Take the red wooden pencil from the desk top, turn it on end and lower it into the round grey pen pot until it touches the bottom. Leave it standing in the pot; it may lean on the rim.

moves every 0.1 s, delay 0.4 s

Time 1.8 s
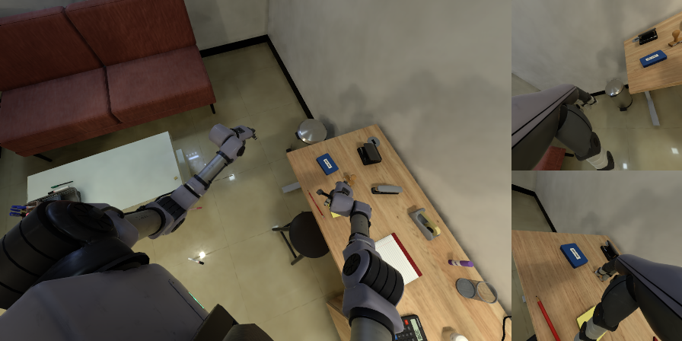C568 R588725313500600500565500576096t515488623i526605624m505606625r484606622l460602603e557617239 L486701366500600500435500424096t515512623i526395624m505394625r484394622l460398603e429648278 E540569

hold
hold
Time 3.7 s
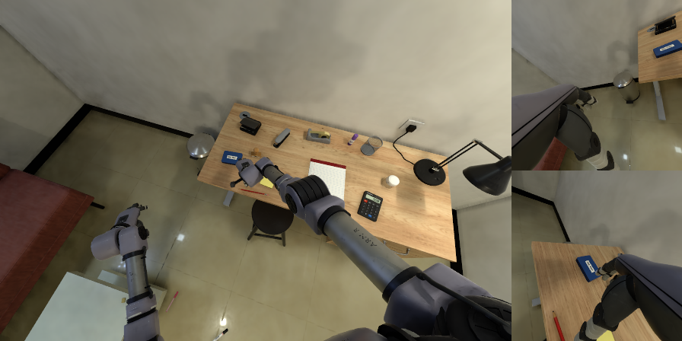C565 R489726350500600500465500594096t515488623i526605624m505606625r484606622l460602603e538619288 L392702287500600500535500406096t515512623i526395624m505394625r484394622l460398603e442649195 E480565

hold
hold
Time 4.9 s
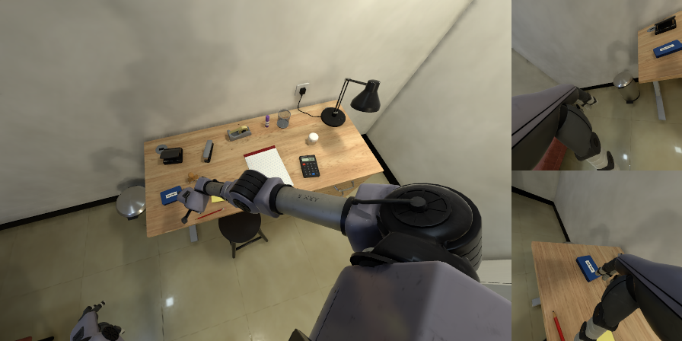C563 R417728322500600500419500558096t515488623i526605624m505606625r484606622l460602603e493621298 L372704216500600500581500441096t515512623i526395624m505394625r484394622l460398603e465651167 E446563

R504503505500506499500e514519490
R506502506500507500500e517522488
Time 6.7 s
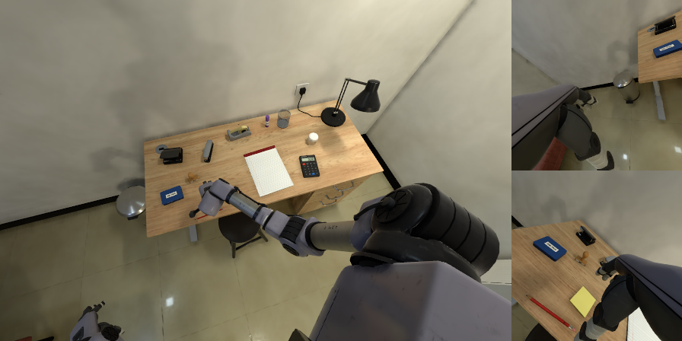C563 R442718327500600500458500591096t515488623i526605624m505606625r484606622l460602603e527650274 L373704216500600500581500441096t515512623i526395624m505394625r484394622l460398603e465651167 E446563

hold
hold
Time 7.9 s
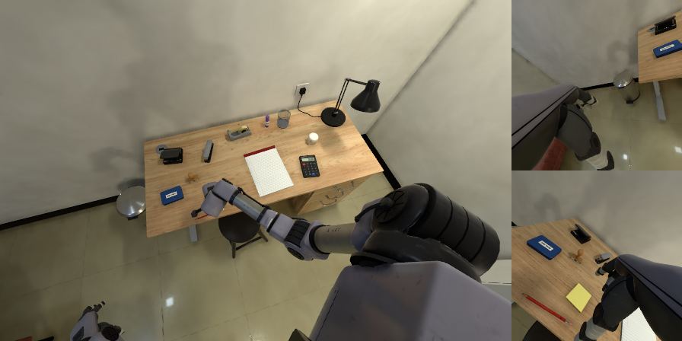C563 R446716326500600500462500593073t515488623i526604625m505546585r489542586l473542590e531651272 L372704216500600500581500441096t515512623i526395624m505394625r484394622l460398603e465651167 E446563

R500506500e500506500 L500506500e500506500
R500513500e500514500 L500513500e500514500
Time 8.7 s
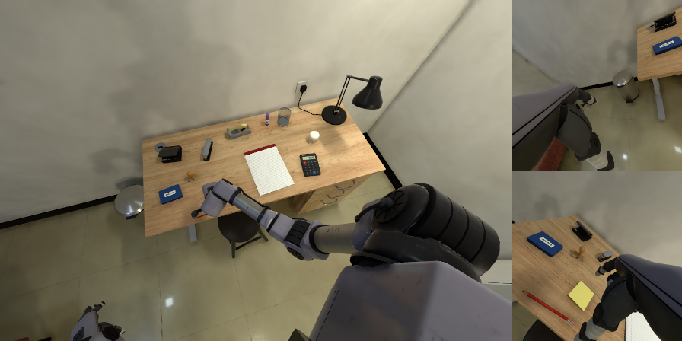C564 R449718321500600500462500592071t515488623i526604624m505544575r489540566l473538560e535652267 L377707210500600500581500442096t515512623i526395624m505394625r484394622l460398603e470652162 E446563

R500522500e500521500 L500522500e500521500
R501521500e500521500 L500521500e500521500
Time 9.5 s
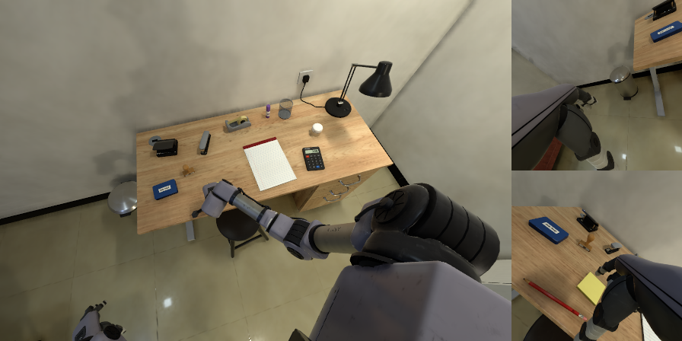C563 R446721323500600500462500592071t515488623i526604624m505544575r489540566l473538560e531654269 L373710212500600500581500442096t515512623i526395624m505394625r484394622l460398603e466654164 E446563

hold
hold
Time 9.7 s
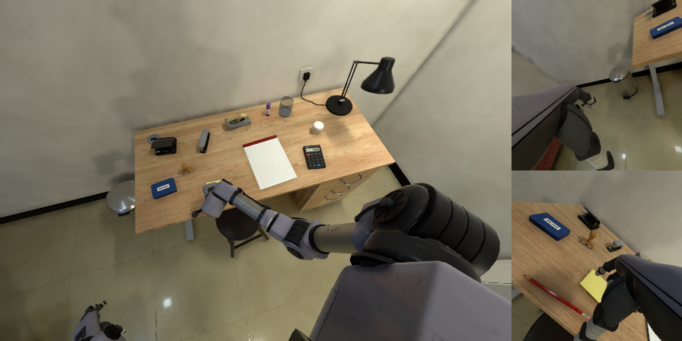C563 R448719324500600500463500593071t515488623i526604624m505544575r489540566l473538560e532652269 L374709214500600500581500441096t515512623i526395624m505394625r484394622l460398603e466652165 E446563

hold
hold
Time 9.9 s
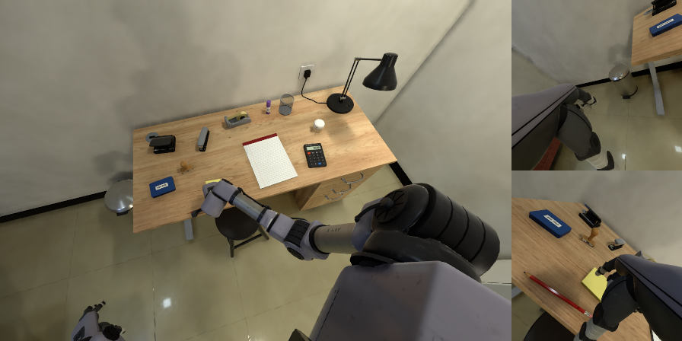C563 R451717323500600500462500593071t515488623i526604624m505544575r489540566l473538560e536652269 L378706213500600500581500441096t515512623i526395624m505394625r484394622l460398603e470652164 E446563

Rt500501500i499496501
Rt500504501
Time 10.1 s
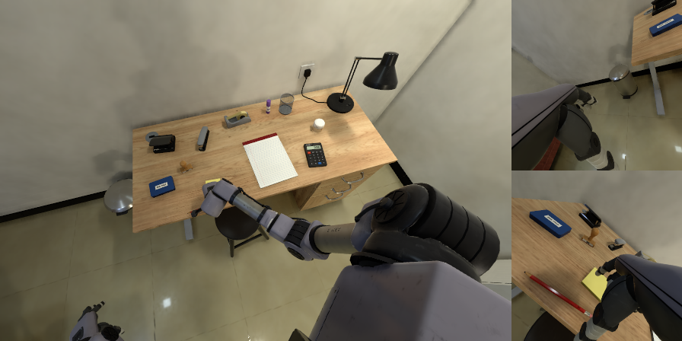C563 R451716323500600500462500593071t515488623i526604624m505544575r489540566l473538560e536652268 L378705213500600500581500441096t515512623i526395624m505394625r484394622l460398603e470652164 E446563

Rt500504501
Rt500503501
R500501500t500504500i500498500
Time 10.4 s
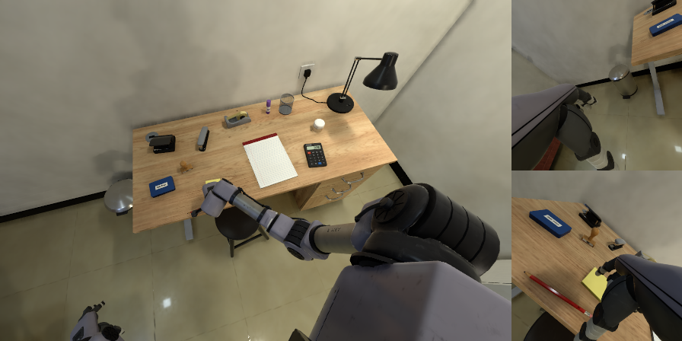C563 R451716323500600500462500593071t515488623i526604625m505544575r489540566l473538560e536652269 L378705213500600500581500441096t515512623i526395624m505394625r484394622l460398603e470652164 E446563

Rt500504501i500496501
R500501500t500511502i499489502m500500498r500500498l500500499
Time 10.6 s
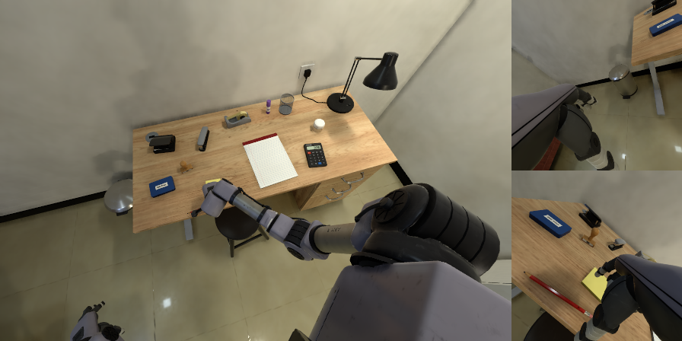C563 R451716323500600500462500593067t515490624i525601625m505544575r489540566l473538560e536652269 L378705213500600500581500441096t515512623i526395624m505394625r484394622l460398603e470652164 E446563

R500502500t500502500i500497500m500500499r500501500l500500501
R500504500t500501500i500499500r500500501l500500501
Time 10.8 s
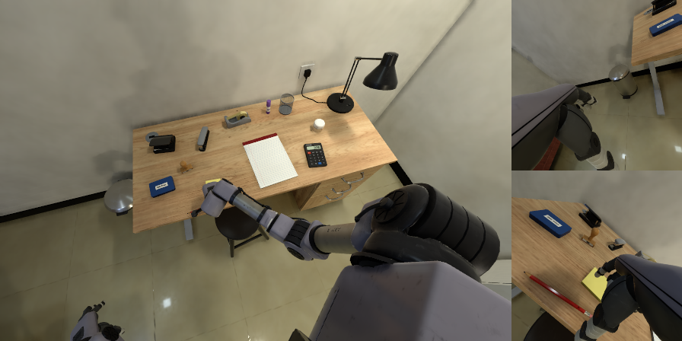C563 R451716323500600500462500593066t515492624i525601625m505544575r489540566l473538560e536652269 L378705213500600500581500441096t515512623i526395624m505394625r484394622l460398603e470652164 E446563

R501504500t500511501i499491501m500500499r500500499l500500499
R501503500t500499499i500500499m500500501r500500501l500500499
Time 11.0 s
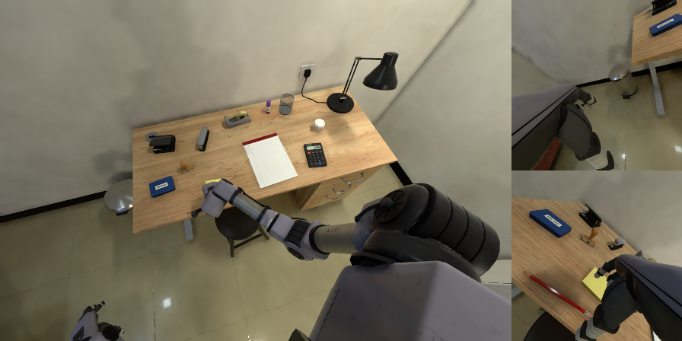C563 R451716323500600500462500593061t515495625i525597626m505544574r489540566l473538559e536652269 L378705213500600500581500441096t515512623i526395624m505394625r484394622l460398603e470652164 E446563

R501504499t500500499i500501499
R500506499t500498499i500502499r500500501l500500501
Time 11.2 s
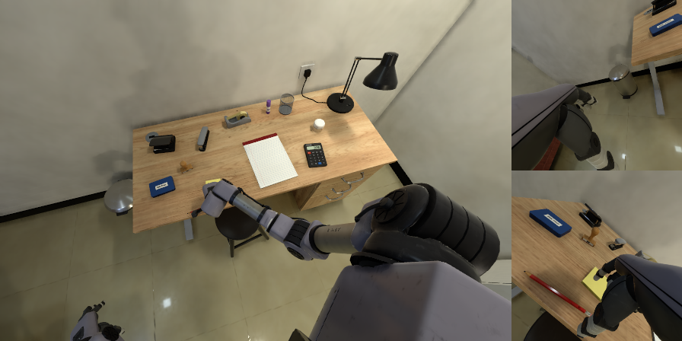C563 R451717323500600500462500593053t515500626i525592627m505544573r489540565l473538559e536652269 L378705213500600500581500441096t515512623i526395624m505394625r484394622l460398603e470652164 E446563

R500506499t500502499i500497498
R500506499t500504497i500495497
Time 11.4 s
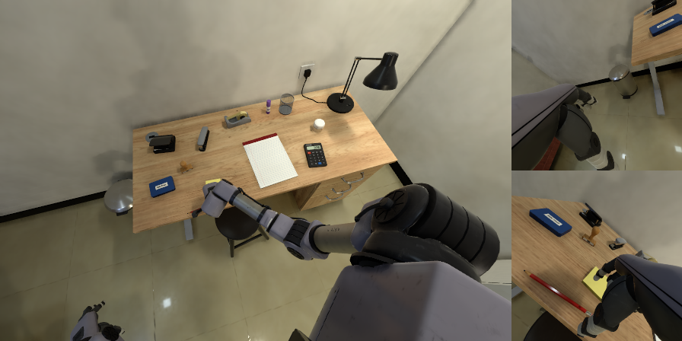C563 R451718323500600500462500593048t515504626i524589627m505544573r489540565l473538559e536652269 L378705213500600500581500441096t515512623i526395624m505394625r484394622l460398603e470652164 E446563

R501506499t500504496i500496495
R501506499t500505493i500495493
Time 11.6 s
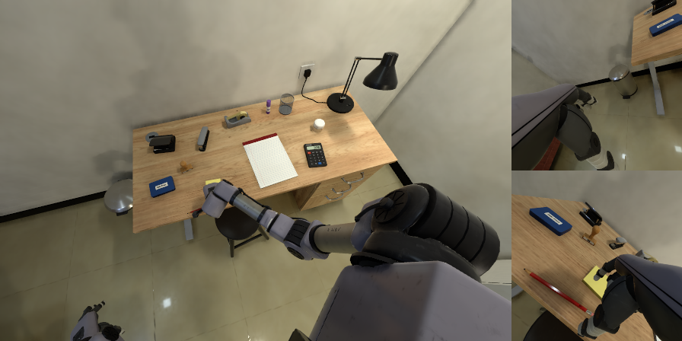C563 R451718323500600500462500593052t515501625i525591626m505544574r489540566l473538559e536652269 L378705213500600500581500441096t515512623i526395624m505394625r484394622l460398603e470652164 E446563

R500506500t500505493i500496493
R500506501t500505493i500496493
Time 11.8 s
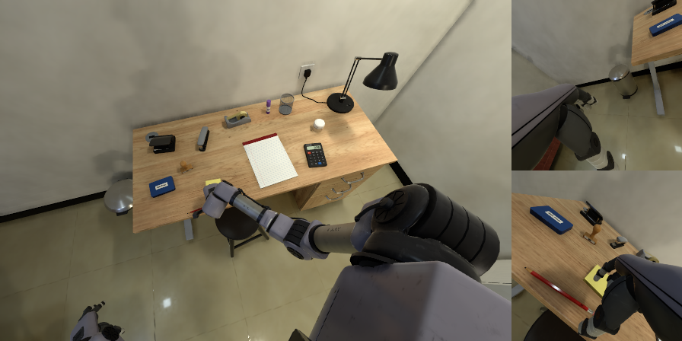C563 R451720323500600500462500593049t515503624i524589625m505544574r489540566l473538560e536652269 L378705213500600500581500441096t515512623i526395624m505394625r484394622l460398603e470652164 E446563

R501506500t500505493i500496493
R501506500t500504493i500495494
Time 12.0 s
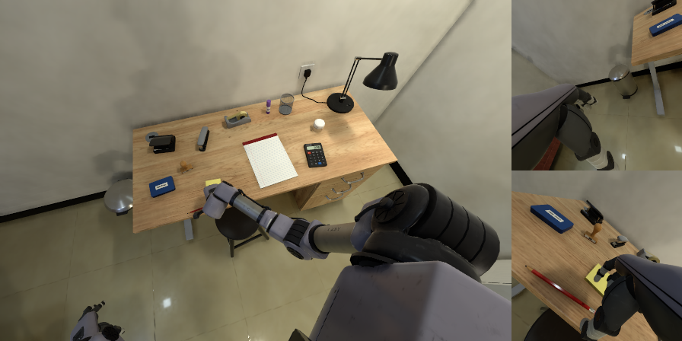C563 R451721323500600500462500593045t515505622i524586623m505544574r489540566l473538560e536652269 L378705213500600500581500441096t515512623i526395624m505394625r484394622l460398603e470652164 E446563

R501506499t500504495i500495496
R500506500t500505498i500495499
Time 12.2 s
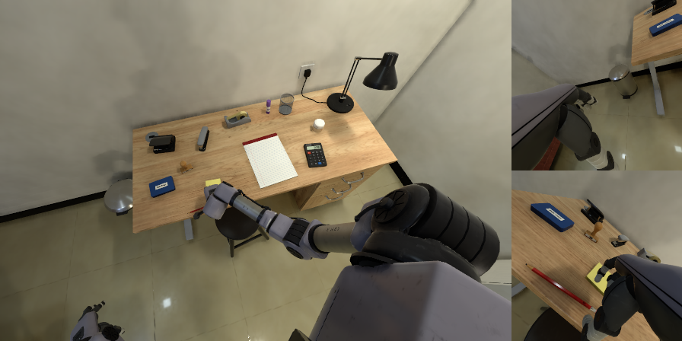C563 R451722323500600500462500593038t516510616i524582616m505544574r489540566l473538560e535652269 L378705213500600500581500441096t515512623i526395624m505394625r484394622l460398603e470652164 E446563

R500506499t500505499i500495500
R500505499t500504500i500495500
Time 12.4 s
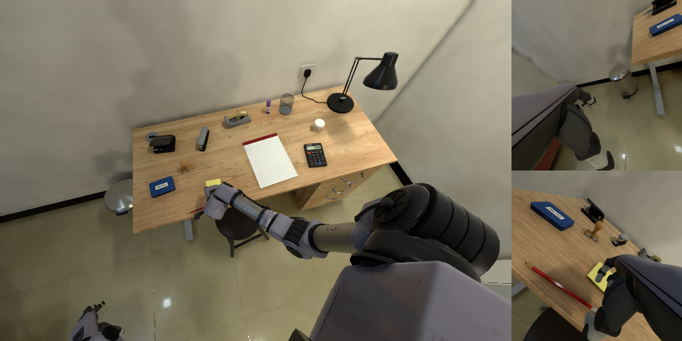C563 R452724323500600500462500593033t516513612i524579612m505544574r489540566l473538560e535651269 L378705213500600500581500441096t515512623i526395624m505394625r484394622l460398603e470652164 E446563

R501504499t500505500i500495500
R501504500i500496500
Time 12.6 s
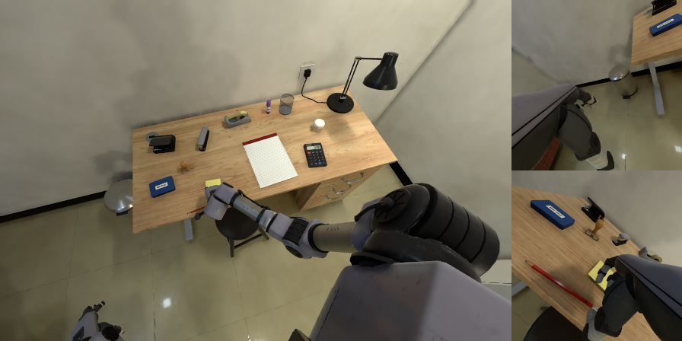C563 R452725322500600500462500593029t516516609i524576609m505544574r489540566l473538560e535651270 L378705213500600500581500441096t515512623i526395624m505394625r484394622l460398603e470652164 E446563

R500504501t500503500i500496500
R500503501t500504500i500496500
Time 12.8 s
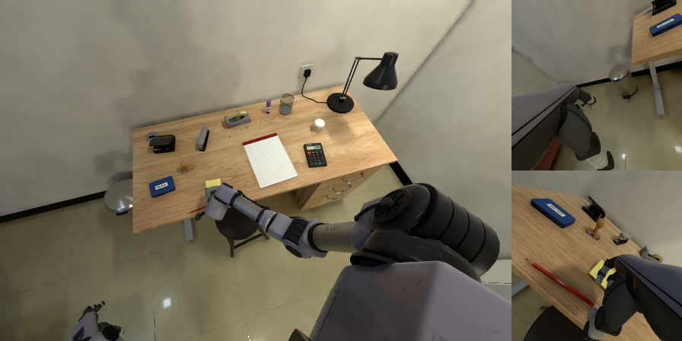C563 R452726322500600500462500593026t516518608i523573610m505544574r489540566l473538560e535651270 L378705213500600500581500441096t515512623i526395624m505394625r484394622l460398603e470652164 E446563

R500503500t500502500i500495500
R500503499t500502500
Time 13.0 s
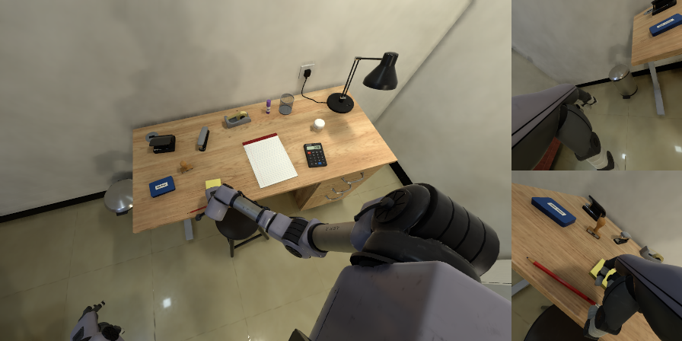C563 R452727322500600500462500593020t516521608i523569609m505544574r489540566l473538560e535651270 L378705213500600500581500441096t515512623i526395624m505394625r484394622l460398603e470652164 E446563

Rt500502500
R499501500t500503500
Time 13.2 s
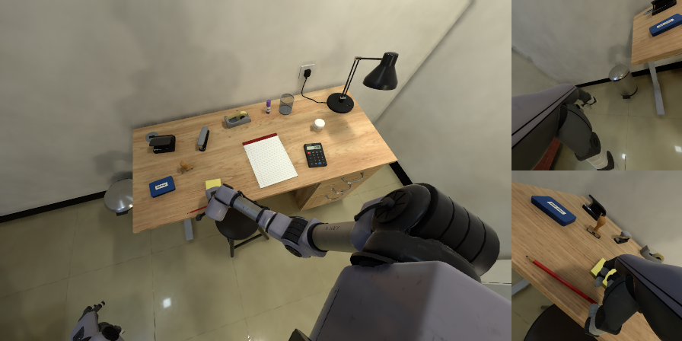C563 R452728322500600500462500593018t516523608i523568609m505544574r489540566l473538560e534651270 L378705213500600500581500441096t515512623i526395624m505394625r484394622l460398603e470652164 E446563

Rt500501500i500499500
Rt500504498i500495498m500500498r500500498l500500498
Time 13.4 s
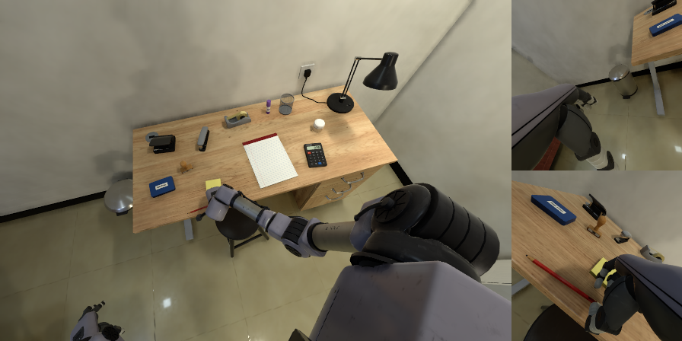C563 R452729322500600500462500593014t516525609i522564609m505544574r489540566l473538560e534651270 L378705213500600500581500441096t515512623i526395624m505394625r484394622l460398603e470652164 E446563

Rt499500500i500501500m500499500r500499500l500500499
Rt499501500m500500501r500500501
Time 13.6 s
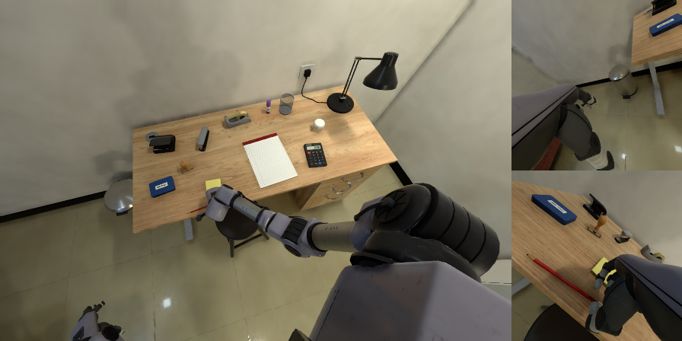C563 R452729322500600500462500593012t516527609i522563609m505544574r489540566l473538560e534651270 L378705213500600500581500441096t515512623i526395624m505394625r484394622l460398603e470652164 E446563

Ri500503501m500500501r500500501l500500501
R500502501t500501500
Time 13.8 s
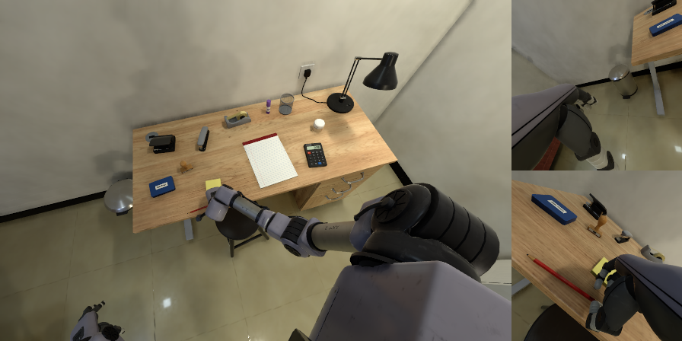C563 R452729322500600500462500593010t516528608i522562609m505544574r489540566l473538560e534651271 L378705213500600500581500441096t515512623i526395624m505394625r484394622l460398603e470652164 E446563

R500504501
R499505502
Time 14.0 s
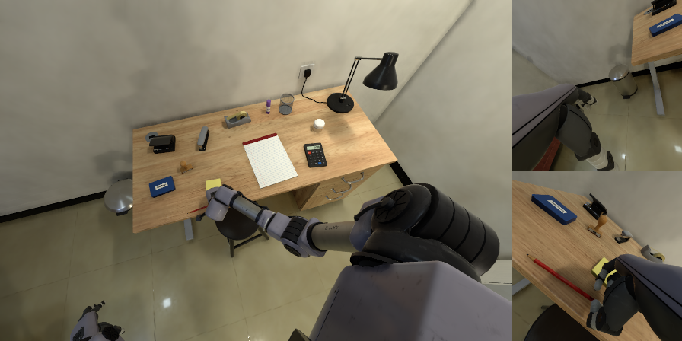C563 R452729322500600500462500593008t515529608i522561609m505543574r489540566l473538559e534651271 L378705213500600500581500441096t515512623i526395624m505394625r484394622l460398603e470652164 E446563

R499506502
R500506502
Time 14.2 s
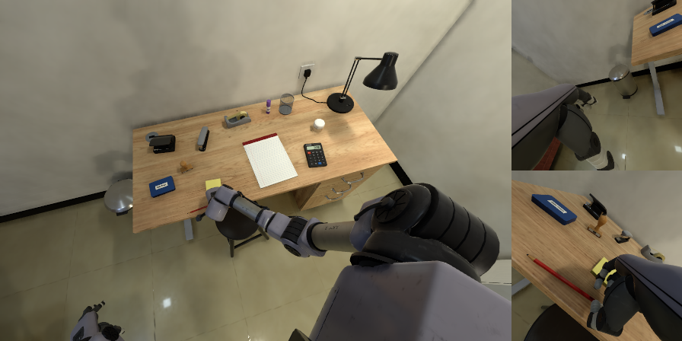C563 R452729322500600500462500593009t515529608i522563609m505543574r489540566l473538559e534651271 L378705213500600500581500441096t515512623i526395624m505394625r484394622l460398603e470652164 E446563

R500505501
R500503500
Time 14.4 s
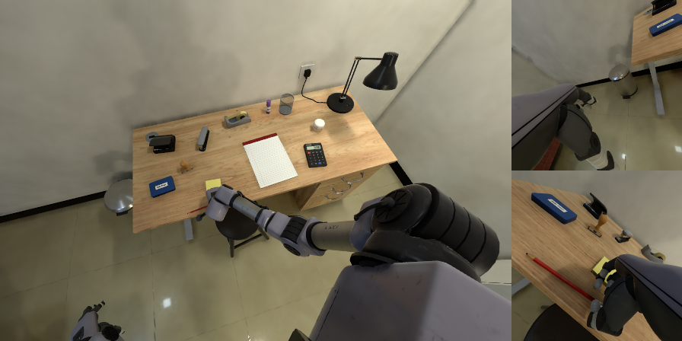C563 R452730323500600500462500593009t515530608i522563609m505543574r489540566l473538559e533651271 L378705213500600500581500441096t515512623i526395624m505394625r484394622l460398603e470652164 E446563

hold
hold
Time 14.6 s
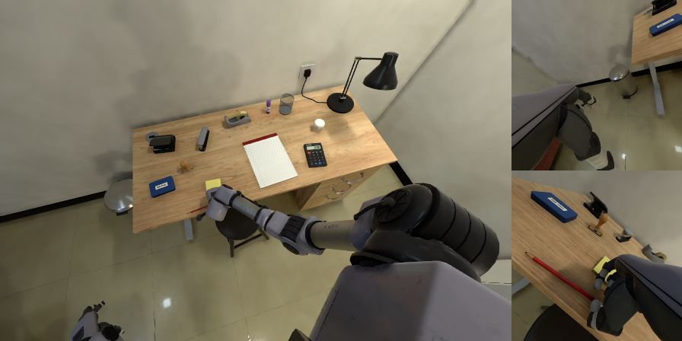C563 R452731323500600500462500593009t515530608i522563609m505543574r489540566l473538559e533650272 L378705213500600500581500441096t515512623i526395624m505394625r484394622l460398603e470652164 E446563

hold
R500501500
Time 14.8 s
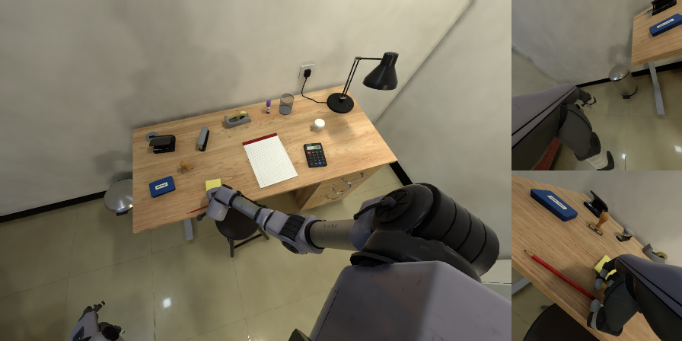C563 R452732323500600500462500593009t515530608i522563609m505543574r489540566l473538559e532650272 L378705213500600500581500441096t515512623i526395624m505394625r484394622l460398603e470652164 E446563

R500502500
hold
R500501500
R500502500
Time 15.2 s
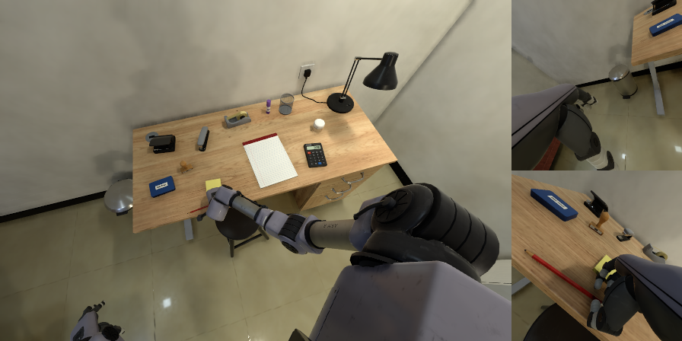C563 R452732323500600500462500593009t515530608i522563609m505543574r489540566l473538559e532650273 L378705213500600500581500441096t515512623i526395624m505394625r484394622l460398603e470652164 E446563

hold
R500501500
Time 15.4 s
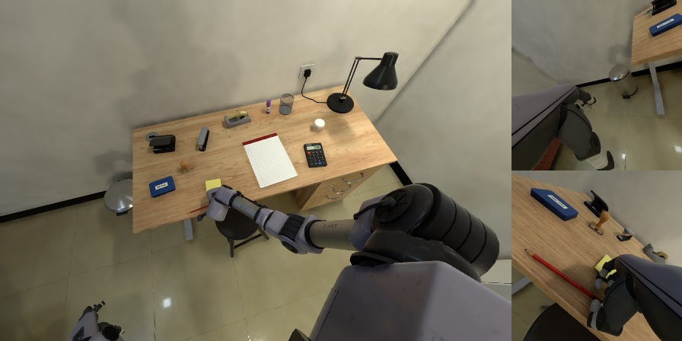C563 R452733323500600500462500593009t515530608i522563609m505543574r489540566l473538559e532650273 L378705213500600500581500441096t515512623i526395624m505394625r484394622l460398603e470652164 E446563

R500501500
hold
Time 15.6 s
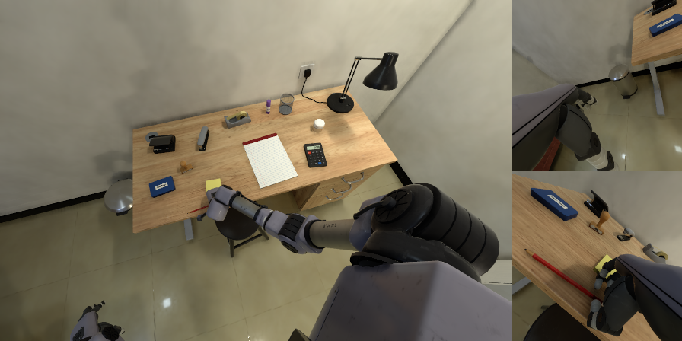C563 R452733323500600500462500593009t515530608i522563609m505543574r489540566l473538559e532650273 L378705213500600500581500441096t515512623i526395624m505394625r484394622l460398603e470652164 E446563

hold
hold
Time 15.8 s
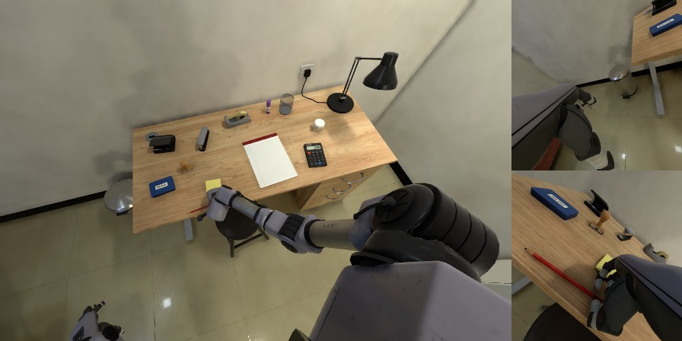C563 R452733323500600500462500593009t515530608i522563609m505543574r489540566l473538559e531650273 L378705213500600500581500441096t515512623i526395624m505394625r484394622l460398603e470652164 E446563

R500501499
R501501498t501502500i500498500
Rt500504500i499496500
hold
R500502500t500503500i500496500
Ri500496501
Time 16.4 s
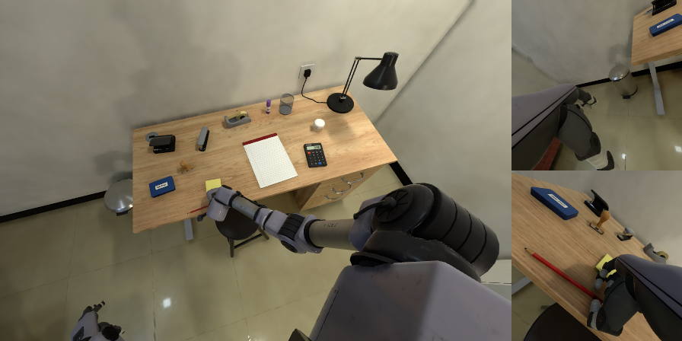C563 R452734323500600500462500593009t515530608i522563609m505543574r489540566l473538559e531650273 L378705213500600500581500441096t515512623i526395624m505394625r484394622l460398603e470652164 E446563

R500501500t500502501i499496501
Rt500503501i500496501
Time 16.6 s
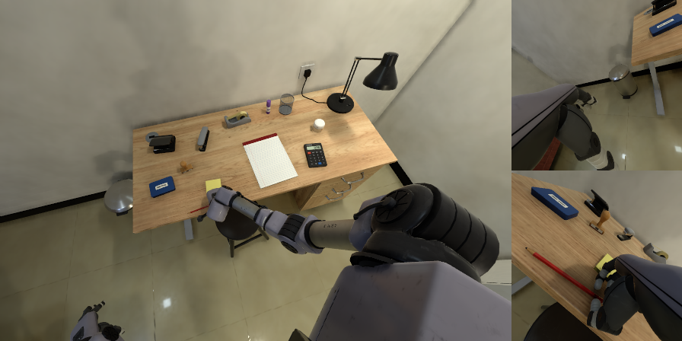C563 R452734323500600500462500593006t516532608i522561609m505543574r489540566l473538559e532650273 L378705213500600500581500441096t515512623i526395624m505394625r484394622l460398603e470652164 E446563

Rt500503500i500495500
Rt500499500i500499500
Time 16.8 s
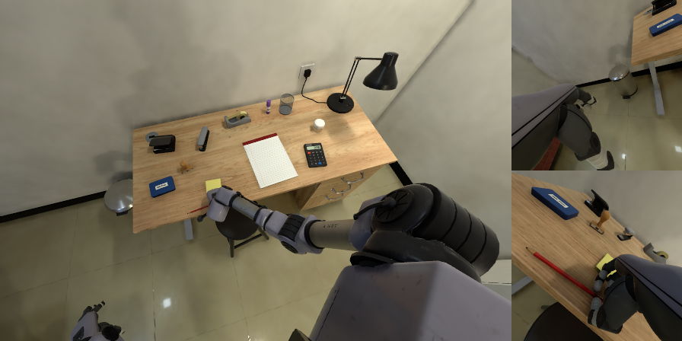C563 R452734323500600500462500593003t515534608i522559609m505543574r489540566l473538559e532650273 L378705213500600500581500441096t515512623i526395624m505394625r484394622l460398603e470652164 E446563

Rt501501499i500498498m500500499r500500499l500500499
R501501499t501503498i500497497m500500497r500500497l500500497
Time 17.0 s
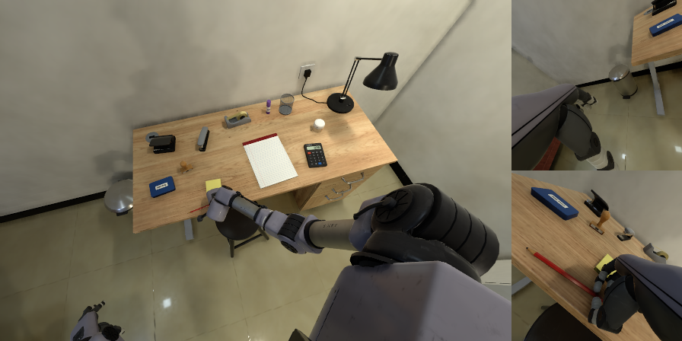C563 R452734323500600500462500593000t515535608i522556609m505543574r489540566l473538559e531650273 L378705213500600500581500441096t515512623i526395624m505394625r484394622l460398603e470652164 E446563

Ri500497498
Rt500504499i500497499m500500497r500500497l500500498
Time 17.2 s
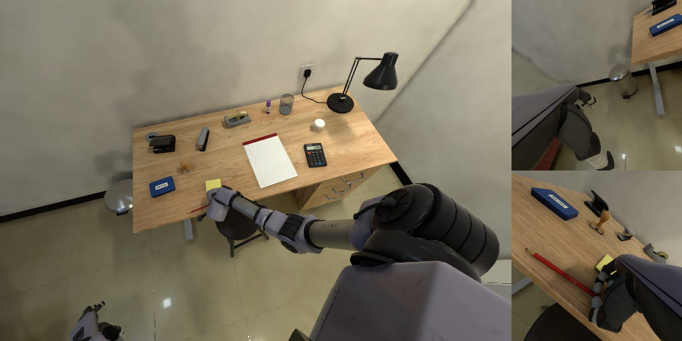C563 R451734323500600500462500593000t515536608i522555610m505543574r489540566l473538559e531650273 L378705213500600500581500441096t515512623i526395624m505394625r484394622l460398603e470652164 E446563

R500501500m500500497r500500497l500500498
Rm500500497r500500497l500500498
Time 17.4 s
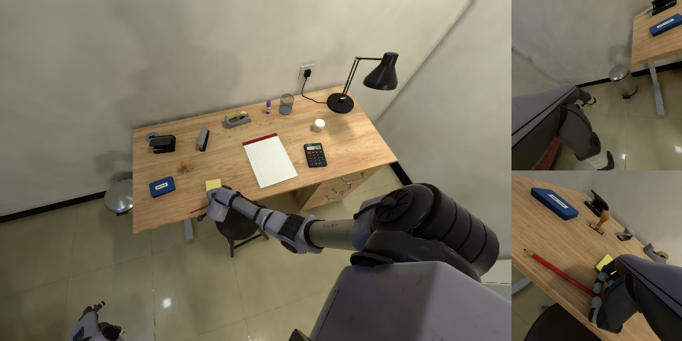C563 R452734323500600500462500593000t515535608i521554609m505543574r489540566l473538559e531650273 L378705213500600500581500441096t515512623i526395624m505394625r484394622l460398603e470652164 E446563

Rm500500497r500500497l500500498
Rm500500497r500501497l500501498
